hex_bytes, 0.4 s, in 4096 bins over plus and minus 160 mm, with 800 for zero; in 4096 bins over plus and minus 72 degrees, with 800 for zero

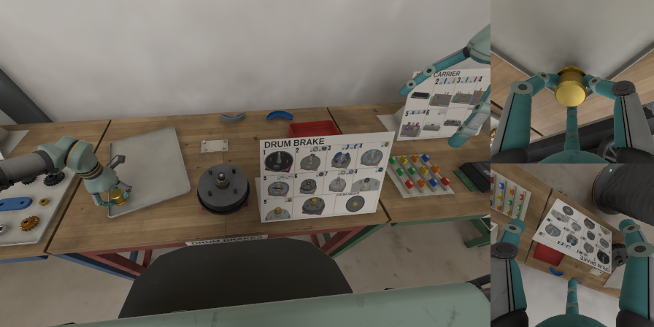R 374 223 296, 0 100 0, -100 0 -9, 142, tips 0 -82 147, 71 41 147, -71 41 147. L -461 635 344, 0 100 -1, 100 0 9, 37, tips 0 26 146, 25 -15 146, -21 -13 146. Base. Head -5 52. Camera 681, 0 79 61, 100 0 0

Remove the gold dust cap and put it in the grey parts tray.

800800800800800800000800800800800800800800800800801809842800800800D79800800800800800800800800800800800800800800
